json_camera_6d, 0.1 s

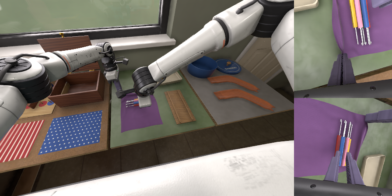R -30 6 542, -9 23 97, -19 -96 21, 16. L -161 -27 617, 14 75 65, 15 64 -76, 2. Base. Head -10 52. Camera 494, 0 -62 -79
{"right": {"position": [-0.030, 0.006, 0.542], "rotation": [-0.978, 0.163, -0.127, -0.187, -0.960, 0.211], "gripper": 0.016}, "left": {"position": [-0.161, -0.027, 0.617], "rotation": [0.980, -0.198, 0.023, 0.146, 0.636, -0.758], "gripper": 0.002}, "base": [0.000, 0.000, 0.000], "head": [-0.176, 0.908]}

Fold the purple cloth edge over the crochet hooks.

{"right": {"position": [-0.029, 0.005, 0.543], "rotation": [-0.979, 0.158, -0.126, -0.183, -0.958, 0.220], "gripper": 0.016}, "left": {"position": [-0.161, -0.027, 0.617], "rotation": [0.980, -0.198, 0.023, 0.146, 0.635, -0.758], "gripper": 0.000}, "base": [0.000, 0.000, 0.000], "head": [-0.177, 0.907]}
